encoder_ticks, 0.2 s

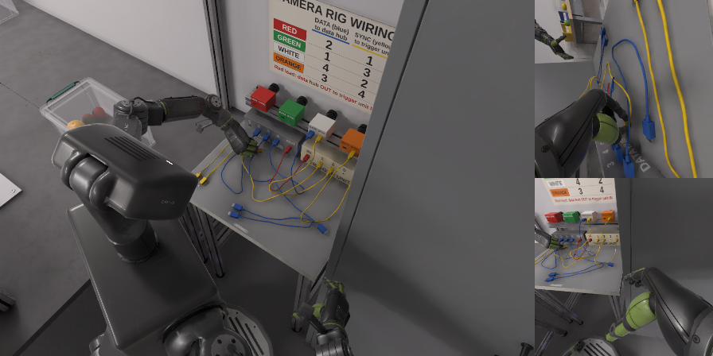R joints 56 81 -93 137 -144 20 -100, 312 -144 135, -14 61 -78, 98 22 -1, 96, tips 15 -12 123, 21 106 124, 4 106 125, -13 107 122, -28 104 102. L joints 34 65 -55 63 136 -60 -165, 481 427 24, 69 -17 -70, 36 92 13, 0, tips 10 -37 124, 18 -56 126, 6 -44 69, -10 -40 62, -21 -40 55. Torso joints 473. Base. Camera 60 -356 1085, 30 50 -81, 85 -53 -1
2686,2971,986,3609,407,2280,915,96,15,-12,123,21,106,124,4,106,125,-13,107,122,-28,104,102,2437,2792,1417,2766,3601,1367,173,0,10,-37,124,18,-56,126,6,-44,69,-10,-40,62,-21,-40,55,473,0,0,2048

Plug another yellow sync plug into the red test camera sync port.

2687,2972,986,3610,407,2280,915,96,15,-12,123,21,106,124,4,106,125,-13,107,122,-28,104,102,2425,2827,1431,2811,3604,1370,192,0,16,-52,119,18,-41,120,6,-44,66,-10,-40,59,-21,-40,53,473,0,0,2048
